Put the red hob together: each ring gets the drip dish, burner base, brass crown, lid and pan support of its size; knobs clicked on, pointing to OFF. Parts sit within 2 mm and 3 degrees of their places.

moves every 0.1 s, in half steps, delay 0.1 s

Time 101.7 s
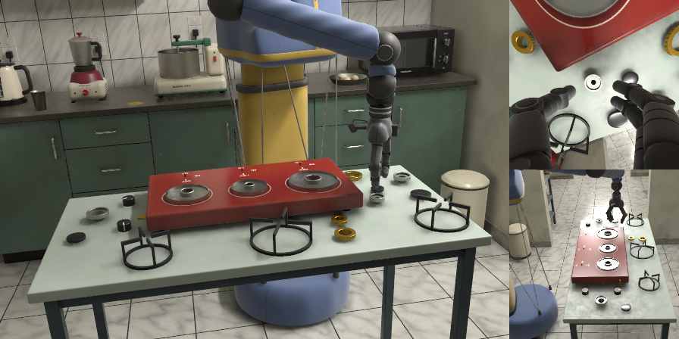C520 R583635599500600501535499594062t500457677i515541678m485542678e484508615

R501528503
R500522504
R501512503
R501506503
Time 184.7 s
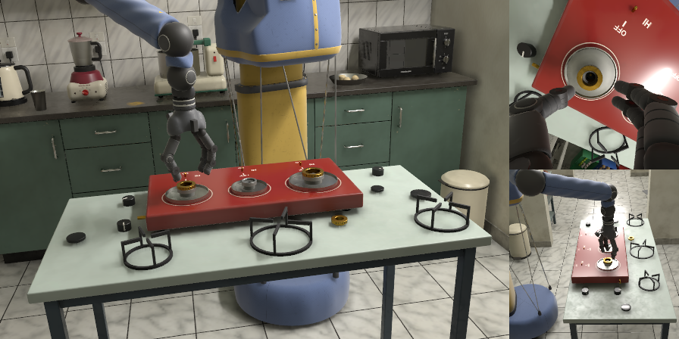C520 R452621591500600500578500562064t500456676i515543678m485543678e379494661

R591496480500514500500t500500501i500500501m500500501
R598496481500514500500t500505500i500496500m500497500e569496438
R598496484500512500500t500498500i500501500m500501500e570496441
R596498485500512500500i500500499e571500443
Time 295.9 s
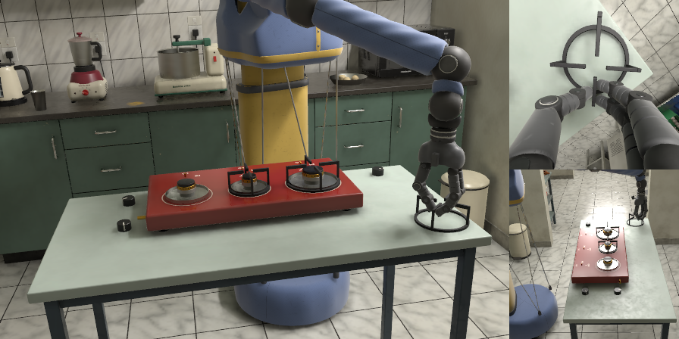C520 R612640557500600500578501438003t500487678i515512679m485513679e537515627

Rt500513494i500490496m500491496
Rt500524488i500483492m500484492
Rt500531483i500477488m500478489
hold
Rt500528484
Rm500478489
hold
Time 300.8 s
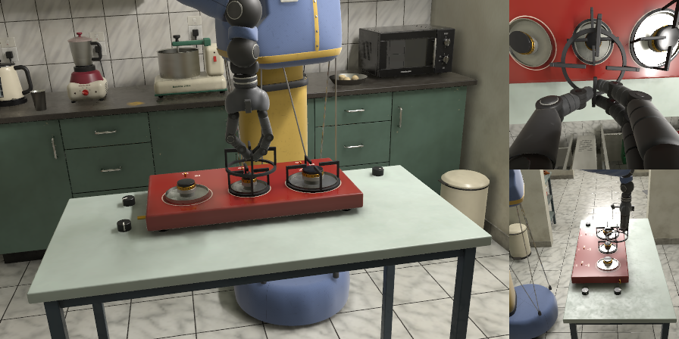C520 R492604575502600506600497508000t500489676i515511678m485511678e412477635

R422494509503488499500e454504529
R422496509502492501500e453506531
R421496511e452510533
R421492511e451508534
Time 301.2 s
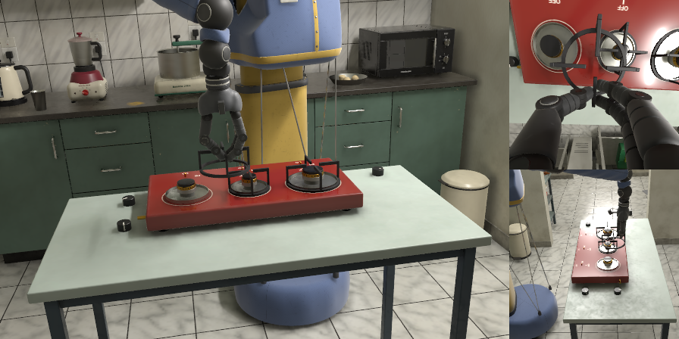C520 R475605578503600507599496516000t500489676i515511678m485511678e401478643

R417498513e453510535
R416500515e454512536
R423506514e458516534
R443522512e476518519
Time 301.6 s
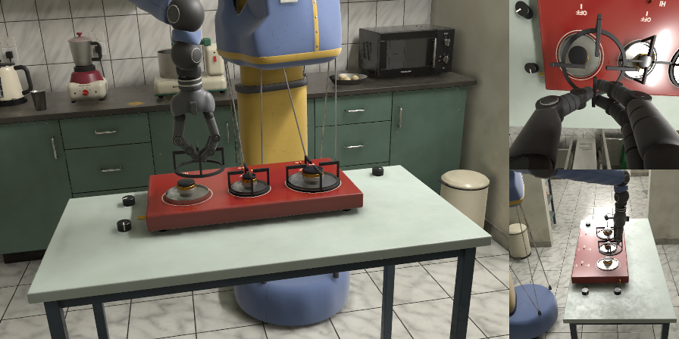C520 R457605580503600507599496517000t500489676i515511678m485511678e389479652

R466538508e494516503
R485546506
R497542505
R502534505
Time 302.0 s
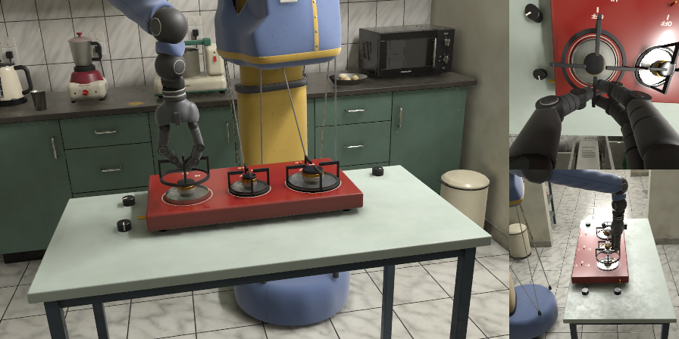C520 R448613581502600507599497517000t500489676i515511678m485511678e386483654

R503524504
R503514504
R501504503
R501498503
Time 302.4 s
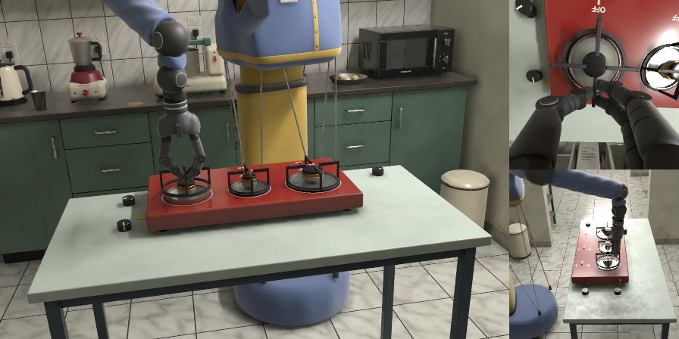C520 R448620582502600507599497517000t500489676i515511678m485511678e387485653

R501496503
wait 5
R503494504i500475487
hold
hold
hold
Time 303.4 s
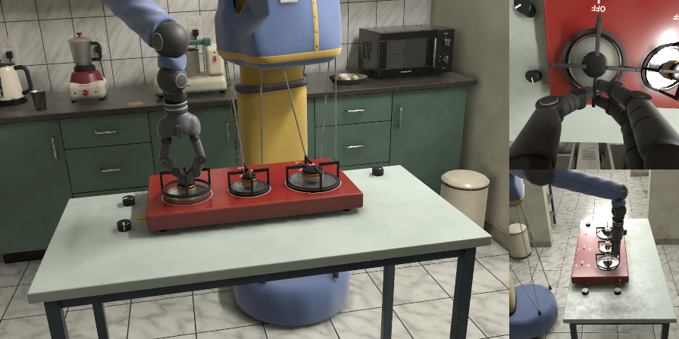C520 R448620582502600507599497517000t500489676i515511678m485511678e387485653

R501498503e502516497
R501500503503500499500e502522497
R500502504e502520497
R501500503501500498500e501514498
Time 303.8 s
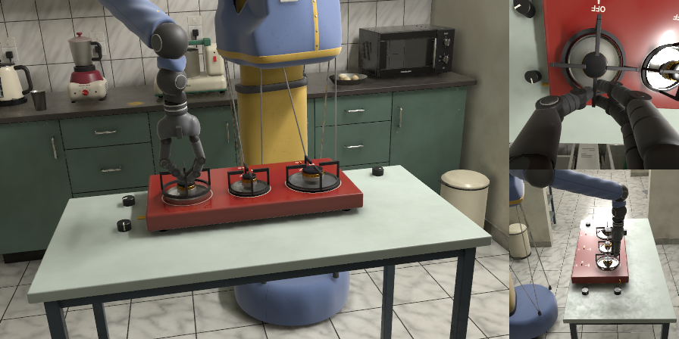C520 R448621582502600508599496517000t500489676i515511678m485511678e386487653

R503500504e501508498
R503502504
hold
hold
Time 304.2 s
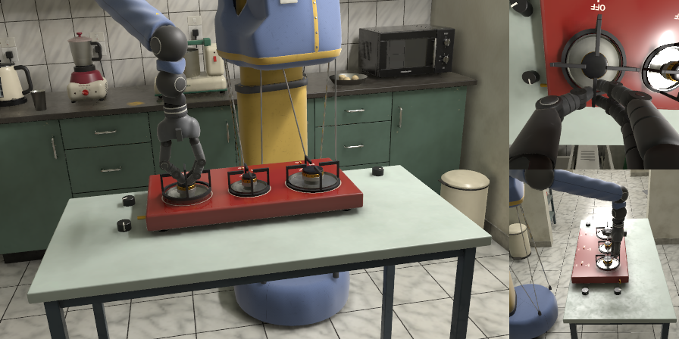C520 R448622582503600508599496516000t500489676i515511678m485511678e386490654

hold
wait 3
R502496505
hold
R500496504
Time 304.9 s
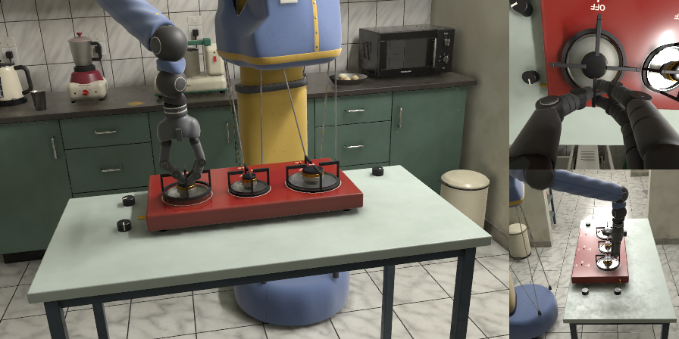C520 R448622582503600508599496517000t500489676i515511678m485511678e386489654

R501498503
R500500504
R501500503
R501500503
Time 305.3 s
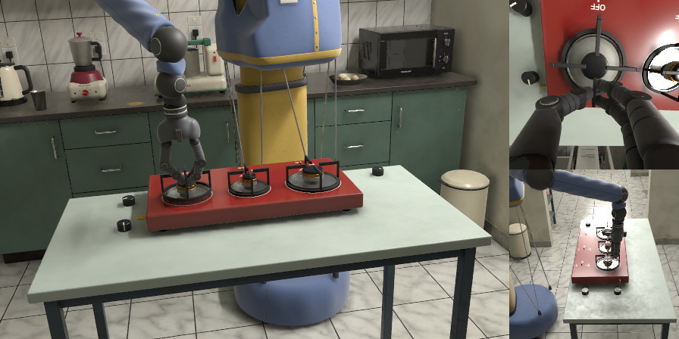C520 R448623582503600508599496517000t500489676i515511678m485511678e386490654

R503500504
R503500504
R501500503
hold
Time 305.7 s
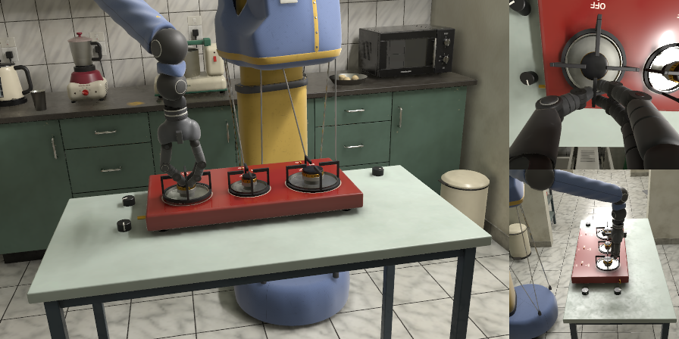C520 R448624582503600508599496517000t500489676i515511678m485511678e386490653

R500498504
hold
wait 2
Rt500527485i500474486m500480491
R501498503
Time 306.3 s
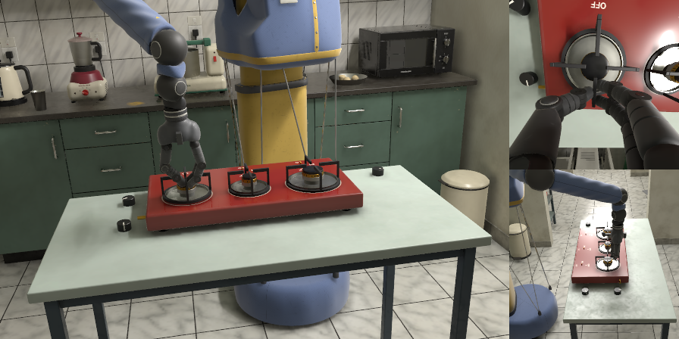C520 R448625582503600508599496517000t500489676i515511678m485511678e386490653

R501500503
R501500503
R501500503
hold
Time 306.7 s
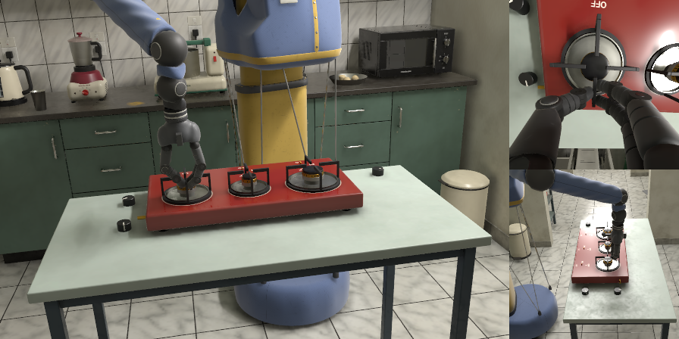C520 R448625582503600508599495517000t500489676i515511678m485511678e386491653

R501494503
hold
hold
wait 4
R503496502
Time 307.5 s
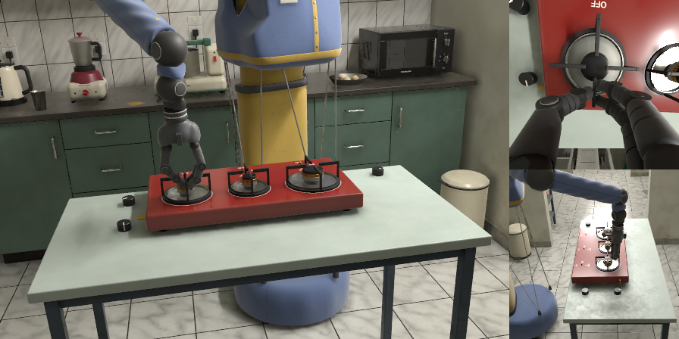C520 R448625582503600508599496516000t500489676i515511678m485511678e386491653

hold
R503494502
hold
R502496501
hold
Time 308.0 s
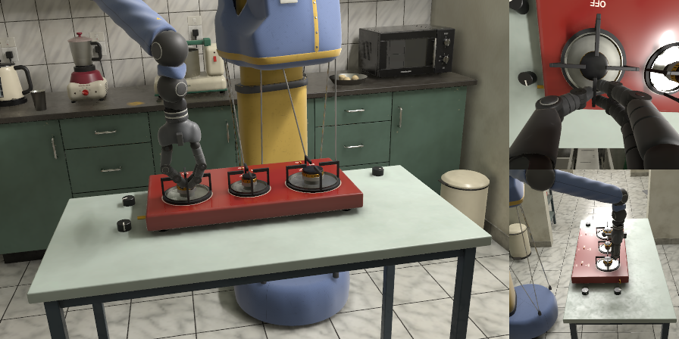C520 R449625582503600508599496517000t500489676i515511678m485511678e386491653

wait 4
R501496503t500514494i500487494m500490496
Rt500499500i500499500m500499500
Rt500499500i500501500m500501500
Rt500498500i500502500m500502500
Rt500497499i500503499m500504499
Rt500492499i500508499m500508499
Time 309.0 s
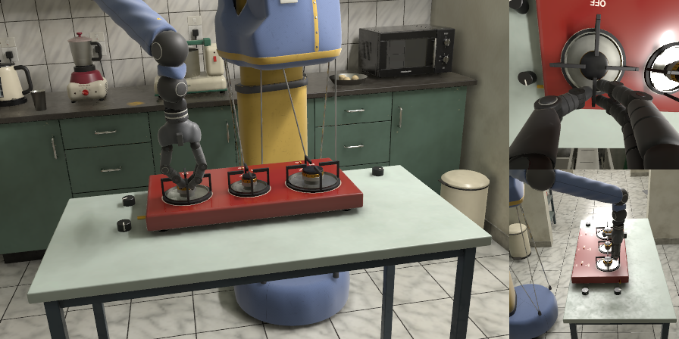C520 R449625582503600508599496517004t500486677i515513679m485513678e387491653

Rt500487500i500513500m500513500
Ri500510500m500510500
Rt500494500
Ri500502500m500502500
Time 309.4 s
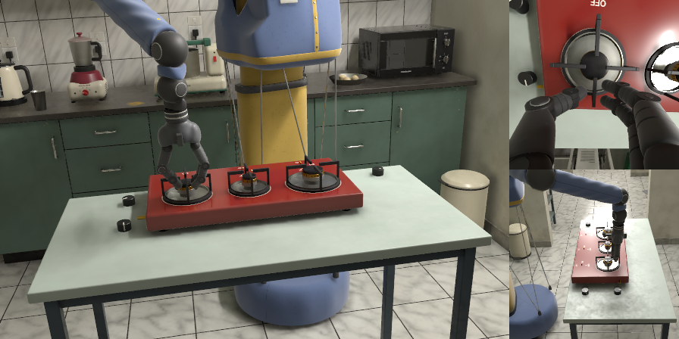C520 R449625582503600508599496517026t500475677i515524678m485524678e387491653

hold
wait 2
R501492503
R500484504
R500474504
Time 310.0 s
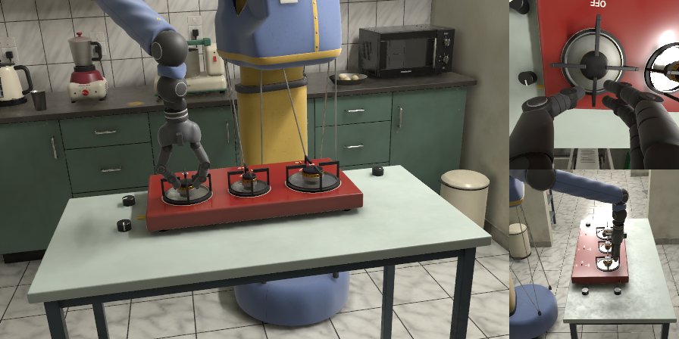C520 R449625582503600508599496517030t500473676i515525678m485526677e387491653

R502464505
R503456504
R503462504
hold
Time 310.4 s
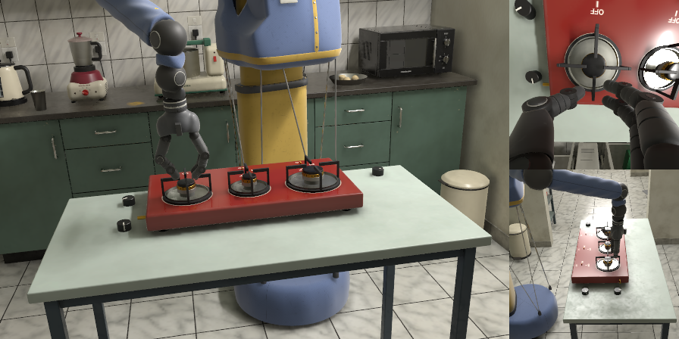C520 R448618582503600508599495517030t500473676i515525678m485526677e385489655

hold
hold
R501496503
Rt500495500i500505500m500505500
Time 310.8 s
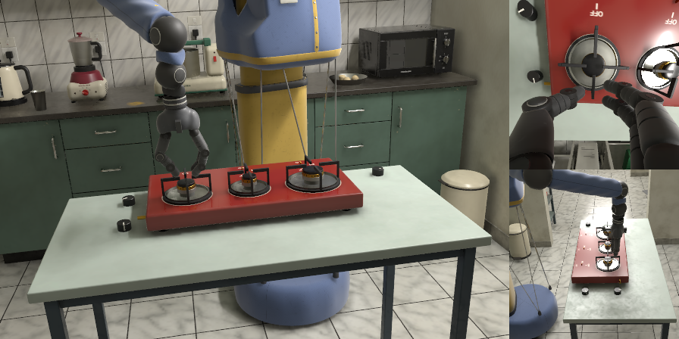C520 R449617582503600508599496517030t500473676i515525678m485526677e385489655

R498492503t500487500i500513500m500513500
R493490501500502500500
R485492498499516502500
R477494496499530502500
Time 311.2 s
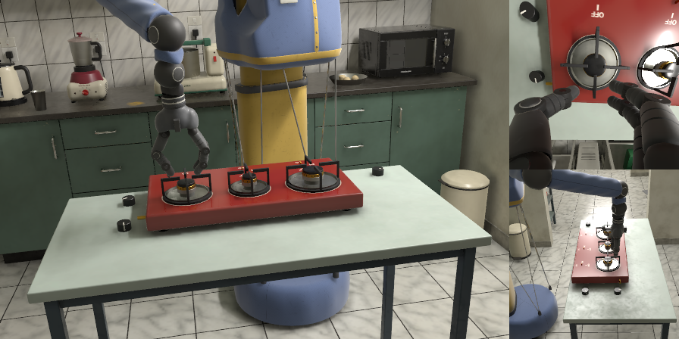C520 R447616582503600508599496515053t500461676i515536678m485537678e384489655

R469496494499536502500
R464496494499536502500i500501500e490502510
R462498495498536503500
R463496493498536503500
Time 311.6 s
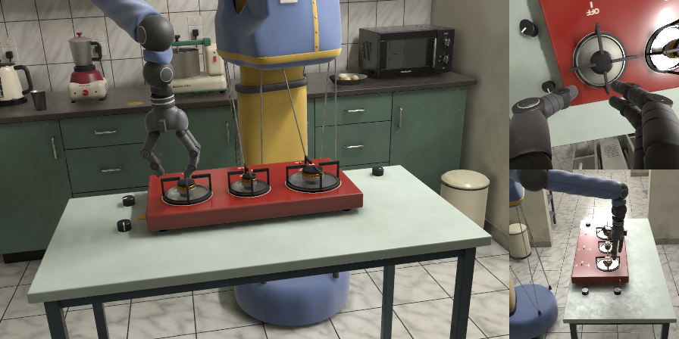C520 R440616580504600507599497489056t500460676i515538678m485538678e381489658

R462496495499538502500
R463496496499538502500
R463496497498536503500
R461496496498536503500
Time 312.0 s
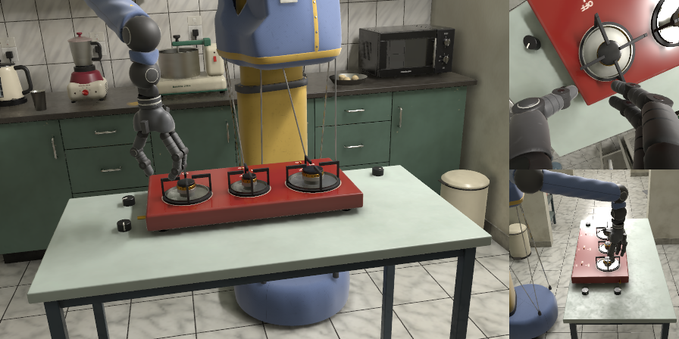C520 R432616579504600505593499462056t500460676i515538678m485538678e378491662

R462496495498536503500
R464498494499536502500
R464496494499536502500
R462494495498538503500
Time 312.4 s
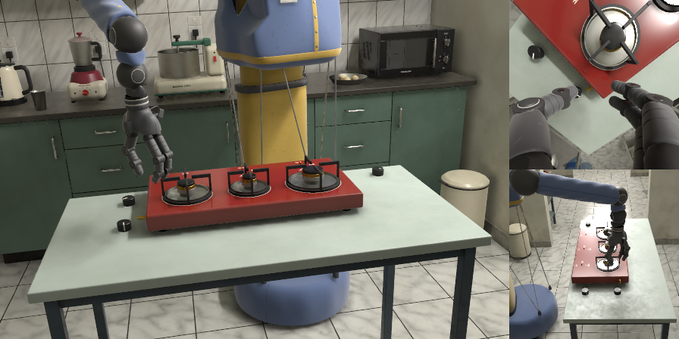C520 R424616577503600504579500439056t500460676i515538678m485538678e375492665

R462494495498538503500e493500508
R462496495498536503500e495498504
R463496493498536503500
R463500493499536502500
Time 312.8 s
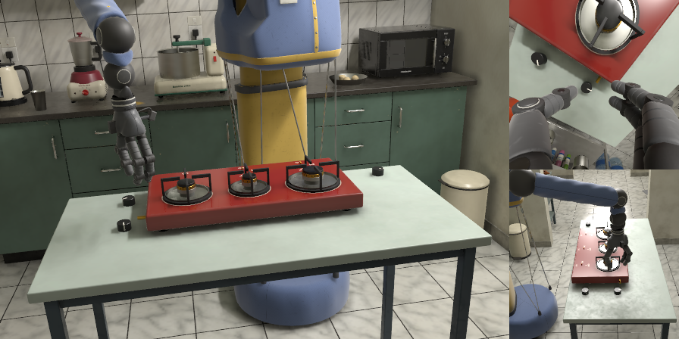C520 R415615575502600502559500420056t500460676i515538678m485538678e373492668

R464506494499536502500
R468510496498536503500
R473518499498536503500
R478524499498534503500
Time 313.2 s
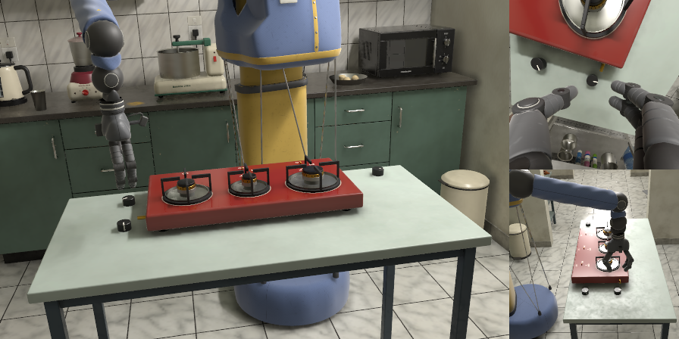C520 R408618574501600501536501407056t500460676i515538678m485538678e372493669

R486528501499524502500
R492532502497514501500
R497534501497506501500
R500536504e513506482
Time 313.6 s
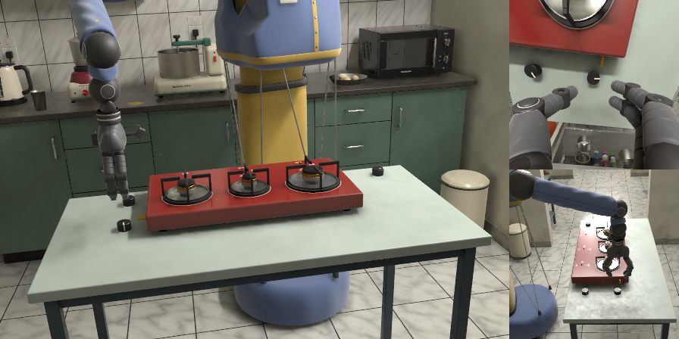C520 R405624573500600501521501402056t500460676i515539678m485538678e372495668

R501536503
R500536504
R500536504
R501532503
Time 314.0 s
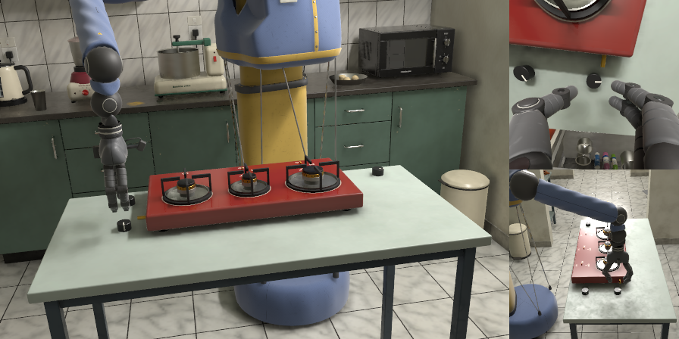C520 R404634573500600500520501402056t500460676i515539678m485538678e374497666

R500530504
R501528503
R501522503
R502514501
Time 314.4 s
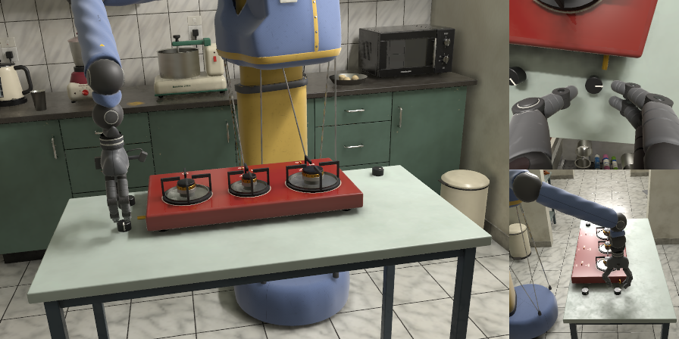C520 R404641573500600500520500402056t500460676i515539678m485538678e376499664

R501508503
R501504503
hold
hold
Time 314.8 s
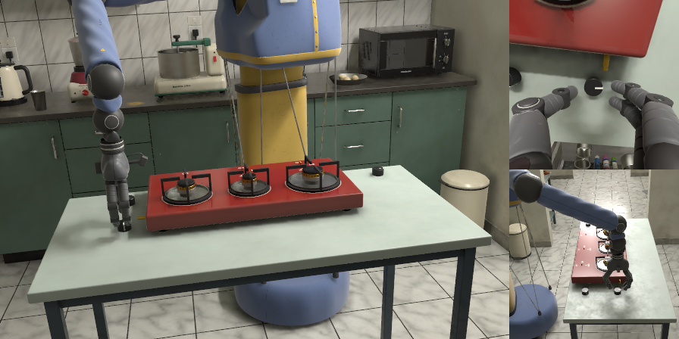C520 R404643573500600500520500402056t500460676i515539678m485538678e377500663

hold
R503500506
R505506507
R505510507
R503512506
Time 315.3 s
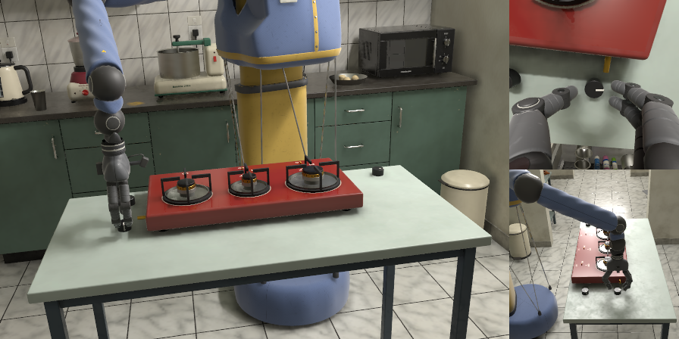C520 R405645574500600500520500402056t500460676i515539678m485538678e377500663

R502514505
R500514504e514504483
R501512503
R501508503
